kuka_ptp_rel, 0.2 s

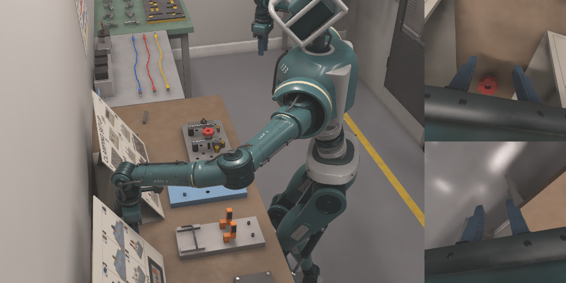R joints 114 91 -86 135 -70 110 -125, 267 -348 227, 0 0 -100, 15 99 0, 35. L joints 86 71 -97 69 93 -80 25, 463 548 51, 0 -1 -100, -47 88 0, 58. Torso joints 425. Base. Camera -68 1483 1108, 24 -78 -58, -96 -27 -3

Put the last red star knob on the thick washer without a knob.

L: PTP_REL {A1 -0.97, A2 -5.52, A3 0.82, A4 -10.29, A5 1.09, A6 -0.35, A7 -4.82}
